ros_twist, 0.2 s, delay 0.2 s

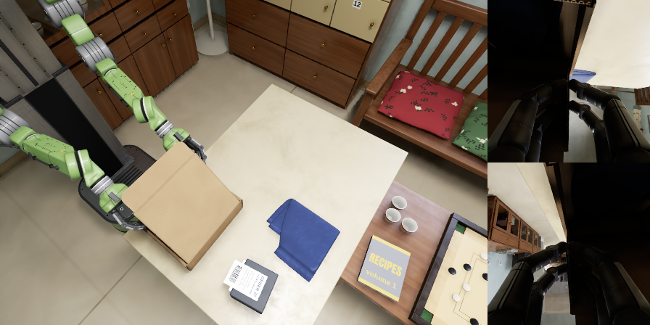R 670 -124 164, 81 0 -59, 4 100 5, 0, tips 18 -8 147, 18 6 146, -18 7 146, -18 -7 146. L 667 136 163, 81 1 -59, -5 100 -6, 0, tips 18 6 146, 18 -8 146, -18 -8 146, -18 6 146. Base. Camera 1103 -145 995, -33 39 -86, 79 61 -2

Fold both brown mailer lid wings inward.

right_twist: {linear: {x: -0.021, y: -0.001, z: -0.047}, angular: {x: -0.02, y: -0.27, z: 0.01}}
right_gripper: {position: 0.000}
right_thumb: {thumb_x: 0.000, thumb_y: 0.000, thumb_z: 0.000}
right_index: {index_x: 0.000, index_y: 0.000, index_z: 0.000}
right_middle: {middle_x: 0.000, middle_y: 0.000, middle_z: 0.000}
right_ring: {ring_x: 0.000, ring_y: 0.000, ring_z: 0.000}
left_twist: {linear: {x: -0.018, y: 0.001, z: -0.048}, angular: {x: 0.04, y: -0.28, z: -0.01}}
left_gripper: {position: 0.000}
left_thumb: {thumb_x: 0.000, thumb_y: 0.000, thumb_z: 0.000}
left_index: {index_x: 0.000, index_y: 0.000, index_z: 0.000}
left_middle: {middle_x: 0.000, middle_y: 0.000, middle_z: 0.000}
left_ring: {ring_x: 0.000, ring_y: 0.000, ring_z: 0.000}
cmd_vel: {linear: {x: 0.000, y: 0.000}, angular: {z: 0.00}}
